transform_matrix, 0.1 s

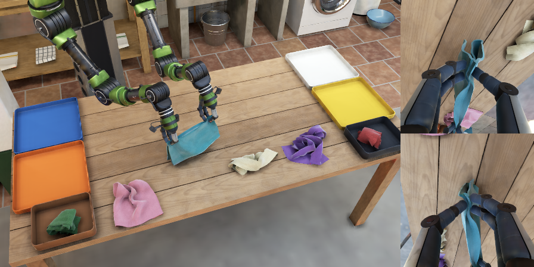R 715 -62 183, 0 0 -100, -100 5 0, 4, tips 0 -9 145, 12 13 147, -12 12 147. L 710 148 186, 1 0 -100, 100 10 1, 7, tips 0 15 145, 12 -8 147, -12 -10 146. Base. Camera 1622 -606 1393, -53 41 -74, 62 79 0
right matrix: -0.047 -0.999 0.002 0.715 -0.999 0.047 0.000 -0.062 -0.001 -0.002 -1.000 0.183; gripper: 0.004; thumb: 0.000 -0.009 0.145; index: 0.012 0.013 0.147; middle: -0.012 0.012 0.147
left matrix: -0.097 0.995 0.011 0.710 0.995 0.097 0.001 0.148 0.000 0.011 -1.000 0.186; gripper: 0.007; thumb: 0.000 0.015 0.145; index: 0.012 -0.008 0.147; middle: -0.012 -0.010 0.146
base: 0.000 0.000 0.000

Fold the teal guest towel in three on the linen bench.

right matrix: -0.048 -0.999 0.001 0.715 -0.999 0.048 0.000 -0.062 -0.001 -0.001 -1.000 0.183; gripper: 0.000; thumb: 0.000 -0.001 0.142; index: 0.012 0.006 0.145; middle: -0.012 0.005 0.144
left matrix: -0.097 0.995 0.011 0.710 0.995 0.097 0.001 0.148 0.000 0.011 -1.000 0.191; gripper: 0.000; thumb: 0.000 0.012 0.143; index: 0.012 -0.008 0.145; middle: -0.012 -0.010 0.145
